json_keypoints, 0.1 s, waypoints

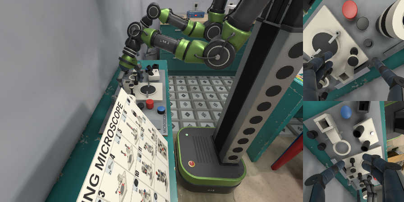R 510 -176 962, 1 22 -98, -96 26 5, 39, tips 0 -28 146, 12 28 147, -12 27 147. L 543 69 898, -1 -5 -100, 70 71 -5, 92, tips 0 55 145, 12 -54 147, -12 -54 147. Base. Camera 394 696 1279, 6 -78 -62, -100 -6 -2
{"right": {"points": [508.9, -202.9, 1078.7, 538.6, -184.1, 960.3, 482.2, -168.7, 963.0], "thumb": [0.0, -28.3, 145.9], "index": [11.5, 27.9, 147.0], "middle": [-11.5, 26.7, 146.8]}, "left": {"points": [544.8, 74.8, 1017.4, 582.5, 108.8, 895.0, 504.0, 28.6, 900.1], "thumb": [0.0, 55.2, 145.5], "index": [11.5, -54.4, 147.3], "middle": [-11.5, -54.1, 147.0]}, "base": [0.0, 0.0, 0.000]}

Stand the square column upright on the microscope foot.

{"right": {"points": [584.8, -136.0, 1043.8, 601.3, -122.6, 923.4, 554.3, -115.6, 927.1], "thumb": [0.0, -20.9, 144.5], "index": [11.5, 21.6, 145.8], "middle": [-11.5, 21.0, 145.7]}, "left": {"points": [467.2, 108.6, 1041.1, 527.3, 139.5, 922.7, 439.3, 44.6, 923.9], "thumb": [0.0, 63.6, 145.1], "index": [11.5, -62.9, 146.9], "middle": [-11.5, -62.7, 146.6]}, "base": [0.3, -0.3, 0.001]}
